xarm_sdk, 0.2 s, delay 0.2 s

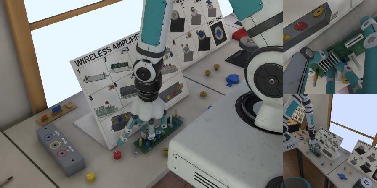R 399 1 835, 2 -5 -100, -100 2 -2, 17, tips 0 -19 147, 89 -29 145, 10 13 145, -7 13 145, -95 -31 143. Base. Camera -80 549 1505, 55 -60 -58, -73 -68 0
arm.set_servo_cartesian([399.2, 0.7, 835.3, -178.6, -2.9, -91.2])
arm.set_gripper_position(94)
arm.move_thumb(0.0, -19.4, 146.8)
arm.move_index(89.1, -29.0, 145.1)
arm.move_middle(9.7, 12.7, 145.4)
arm.move_ring(-7.4, 12.9, 144.6)
arm.move_little(-94.7, -30.7, 143.4)
base.move(0.0, 0.0, 0.0)

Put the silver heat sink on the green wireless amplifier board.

arm.set_servo_cartesian([400.0, 0.1, 834.6, -178.5, -2.9, -91.2])
arm.set_gripper_position(106)
arm.move_thumb(0.0, -20.6, 146.9)
arm.move_index(88.7, -28.8, 145.3)
arm.move_middle(9.8, 13.7, 145.4)
arm.move_ring(-8.3, 14.0, 144.7)
arm.move_little(-95.7, -30.7, 143.4)
